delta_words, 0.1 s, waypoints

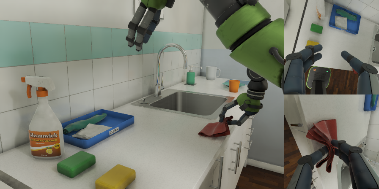R 337 314 867, -59 72 38, -60 -70 39, 0, tips 0 -10 147, 12 7 148, -12 7 147. L -3 1 590, -32 88 35, 41 -21 89, 44, tips 0 31 145, 12 -30 147, -12 -30 147. Base. Camera 381, 0 24 97, 100 -1 0

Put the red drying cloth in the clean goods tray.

R left 10 up 15 away 5 tipleft 1t500519491i500483492m500487493 L right 4 up 2 away 2 tipaway 0 open 1t500500500i500500500m500500500 B500499500
